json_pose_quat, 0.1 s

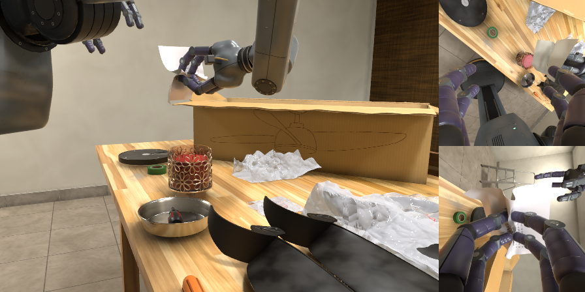R 481 -213 309, 25 95 -17, 9 15 98, 0, tips 22 -11 174, 22 7 172, -22 10 174, -22 -8 173. L 480 18 418, 0 -42 -91, 0 -91 42, 129, tips 22 74 176, 22 -74 176, -22 -74 176, -22 74 176. Camera -379 -660 296, 91 38 -18, 39 -92 0
{"right": {"position": [0.481, -0.213, 0.309], "rotation": [0.065, 0.117, 0.755, 0.642], "gripper": 0.000, "thumb": [0.022, -0.011, 0.174], "index": [0.022, 0.007, 0.172], "middle": [-0.022, 0.010, 0.174], "ring": [-0.022, -0.008, 0.173]}, "left": {"position": [0.480, 0.018, 0.418], "rotation": [0.214, 0.977, -0.001, -0.002], "gripper": 0.129, "thumb": [0.022, 0.074, 0.176], "index": [0.022, -0.074, 0.176], "middle": [-0.022, -0.074, 0.176], "ring": [-0.022, 0.074, 0.176]}}

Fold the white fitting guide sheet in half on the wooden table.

{"right": {"position": [0.480, -0.165, 0.316], "rotation": [0.044, 0.077, 0.742, 0.664], "thumb": [0.022, 0.005, 0.166], "index": [0.022, -0.014, 0.161], "middle": [-0.022, -0.013, 0.162], "ring": [-0.022, 0.014, 0.161]}, "left": {"position": [0.479, 0.014, 0.418], "rotation": [0.216, 0.976, -0.001, -0.001], "gripper": 0.130, "index": [0.022, -0.075, 0.176], "middle": [-0.022, -0.075, 0.176], "ring": [-0.022, 0.075, 0.176]}}
